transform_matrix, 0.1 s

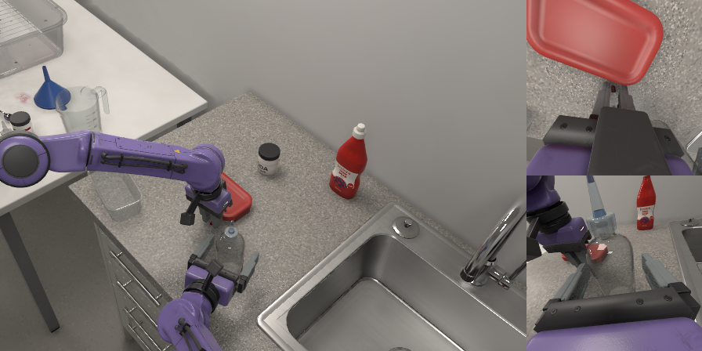R 618 -87 74, 91 37 -17, 38 -93 0, 94. L 671 37 21, 16 3 -99, 19 -98 0, 19. Camera 175 -523 975, 52 44 -73, 71 -70 8
right matrix: 0.155 0.378 0.913 0.618 0.064 -0.926 0.372 -0.087 0.986 0.001 -0.168 0.074; gripper: 0.094
left matrix: 0.969 0.191 0.156 0.671 0.189 -0.982 0.029 0.037 0.159 0.002 -0.987 0.021; gripper: 0.019

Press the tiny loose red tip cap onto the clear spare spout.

right matrix: 0.156 0.378 0.913 0.618 0.065 -0.926 0.373 -0.087 0.986 0.001 -0.168 0.075
left matrix: 0.969 0.191 0.158 0.672 0.189 -0.982 0.028 0.037 0.160 0.002 -0.987 0.016
